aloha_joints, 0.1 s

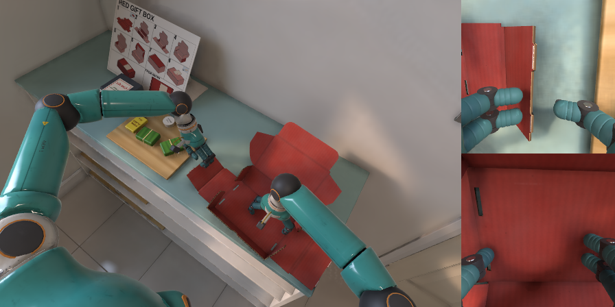R joints 98 44 -77 94 84 -81 -18, 509 -67 839, 5 1 -100, 2 100 1, 96, tips 0 -57 145, 12 57 147, -12 56 146. L joints 89 70 -74 89 109 -69 -62, 533 229 855, -3 -34 -94, 9 94 -34, 29, tips 0 23 130, 12 -23 131, -12 -23 131. Torso joints 431. Base. Camera 158 -110 1645, 49 29 -82, 59 -80 7
[1.550, 1.230, -1.294, 1.551, 1.895, -1.202, -1.086, 0.23, 0.000, 0.023, 0.130, 0.012, -0.023, 0.131, -0.012, -0.023, 0.131, 1.707, 0.773, -1.353, 1.635, 1.461, -1.415, -0.314, 0.77, 0.000, -0.057, 0.145, 0.012, 0.057, 0.147, -0.012, 0.056, 0.146, 0.431, 0.000, 0.000, 0.000]

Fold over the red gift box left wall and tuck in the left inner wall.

[1.518, 1.226, -1.261, 1.537, 1.952, -1.178, -1.127, 0.31, 0.000, 0.031, 0.131, 0.012, -0.031, 0.133, -0.012, -0.031, 0.133, 1.695, 0.769, -1.361, 1.631, 1.448, -1.400, -0.314, 0.65, 0.000, -0.054, 0.146, 0.012, 0.056, 0.147, -0.012, 0.056, 0.146, 0.431, 0.000, 0.000, 0.000]
